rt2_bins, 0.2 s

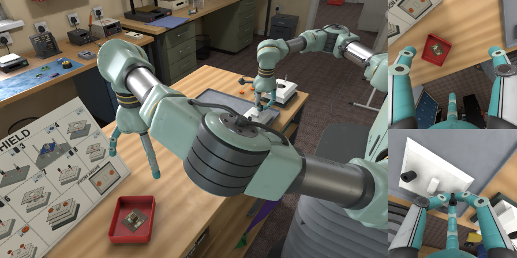R 480 -257 45, 0 0 -100, -13 -99 0, 11, tips 0 -13 146, 12 7 146, -12 7 146. L 579 328 221, 0 0 -100, 0 -100 0, 142, tips 0 82 147, 71 -41 147, -71 -41 147. Base. Camera 208 636 655, 45 -64 -62, -84 -54 -5

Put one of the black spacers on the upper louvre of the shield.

0 126 114 149 128 128 128 255 128 128 128 128 128 128 128 128 128 128 128 128 128 128 128 0 128 128 128 128 128 128 128 128 128 128 128 128
